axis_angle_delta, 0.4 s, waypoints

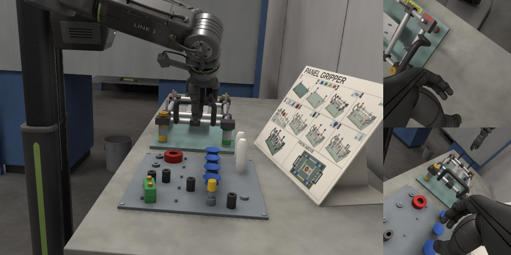R 368 -463 168, 0 2 -100, 17 99 2, 28, tips 13 19 104, 20 60 106, 5 59 105, -8 34 56, -18 33 50. L 451 347 203, 29 66 -69, 9 70 71, 32, tips 12 -17 104, 20 -61 106, 5 -62 105, -8 -34 55, -18 -33 50. Base. Camera 280 -1235 364, 10 96 -28, 100 -9 5

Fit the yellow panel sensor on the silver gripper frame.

right position: 2.7 -10.9 -8.7; rotation: -0.04 0.01 -1.00 14.0; gripper: 2.9; thumb: 0.0 -0.1 0.0; index: 0.0 0.0 0.0; middle: 0.0 0.0 0.0; ring: 0.0 -0.1 -0.1; little: 0.0 0.1 0.0
left position: 0.0 0.0 0.0
base: 0.0 0.0 0.0
